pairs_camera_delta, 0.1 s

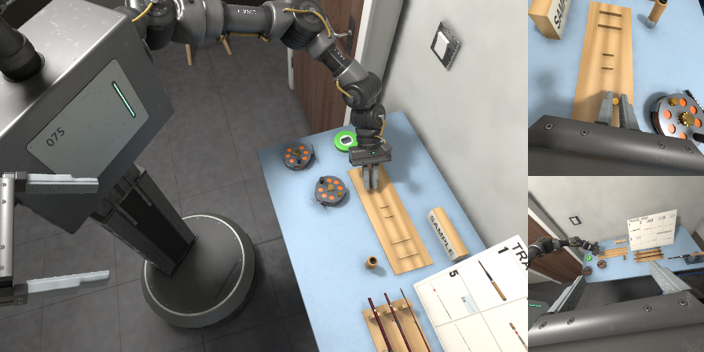R -199 61 412, 82 2 58, 32 81 -48, 110. L 318 26 1066, 14 93 35, -99 15 2, 12. Base. Camera 999, -9 -49 -87

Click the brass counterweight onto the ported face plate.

R: position x=-1 y=+0 z=+0 | L: position x=-15 y=-25 z=-26 rotation rx=-0.2 ry=-1.2 rz=-2.2 grip=-12 | base forward=+0 left=+0 turn_left=+0.0
